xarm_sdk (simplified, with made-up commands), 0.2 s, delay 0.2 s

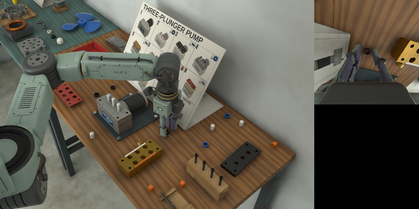R 693 94 27, 0 0 -100, -93 -37 0, 32. Base. Camera 258 -492 826, 41 60 -69, 82 -57 -1
arm.set_servo_cartesian([693.4, 94.5, 26.7, 179.9, -0.1, -68.3])
arm.set_gripper_position(229)
base.move(0.0, 0.0, 0.0)

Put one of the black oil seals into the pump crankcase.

arm.set_servo_cartesian([693.4, 94.6, 19.9, 180.0, -0.1, -68.3])
base.move(-0.1, 0.2, 0.0)
